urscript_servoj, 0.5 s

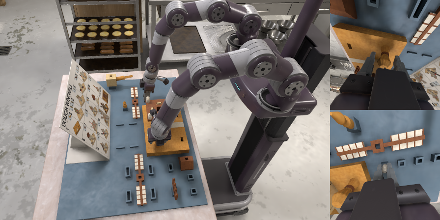R joints 3 70 17 79 8 5 -12, 505 -209 941, 15 0 -99, 1 -100 0, 15. L joints 1 58 32 70 48 28 46, 477 116 985, -1 -35 -94, 100 1 -1, 54. Torso joints 968. Base. Camera 572 759 1914, -12 -66 -74, -99 13 5
servoj([0.0515, 1.2262, 0.3000, 1.3724, 0.1442, 0.0884, -0.2013]) # right
rq_move(215) # right
servoj([0.0131, 1.0144, 0.5616, 1.2297, 0.8367, 0.4934, 0.7969]) # left
rq_move(108) # left
set_torso([0.968])
set_base([0.000, 0.000, 0.0000])

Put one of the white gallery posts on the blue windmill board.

servoj([0.0484, 1.2298, 0.2944, 1.3712, 0.1313, 0.0924, -0.1851]) # right
rq_move(174) # right
servoj([0.0127, 1.0145, 0.5606, 1.2303, 0.8353, 0.4937, 0.7984]) # left
rq_move(187) # left
set_base([0.000, 0.000, -0.0001])
